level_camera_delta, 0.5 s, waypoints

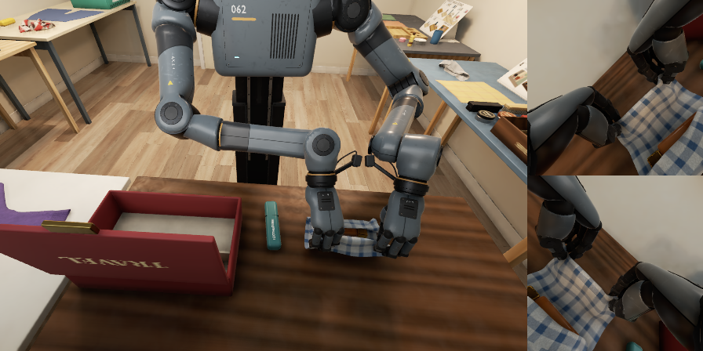R 158 506 324, 1 100 -1, 7 -1 -100, 0, tips 17 44 121, 24 56 124, 6 55 123, -13 51 121. L 287 505 313, 0 100 0, 28 0 96, 0, tips 17 -44 120, 24 -57 123, 6 -56 123, -13 -54 121. Base. Camera 582, 2 69 73, 100 -3 0

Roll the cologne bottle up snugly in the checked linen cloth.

R508483581501500501500t502513495i499489496m500497499r500501500 L509483581501501500500t501490496i499508497m500502499r500500500 B500500500
